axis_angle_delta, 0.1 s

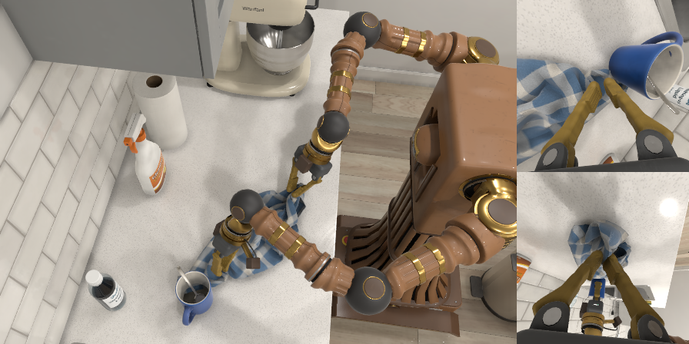R 470 151 87, 32 34 -88, -73 68 0, 3. L 624 372 60, 26 37 -89, 52 72 45, 6. Camera 487 723 1118, 7 -51 -86, -99 -14 0

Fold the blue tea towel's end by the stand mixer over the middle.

right position: 0.0 0.0 0.0; gripper: 0.6
left position: 0.6 0.5 -1.3; rotation: -0.16 -0.01 0.99 2.5; gripper: 0.8
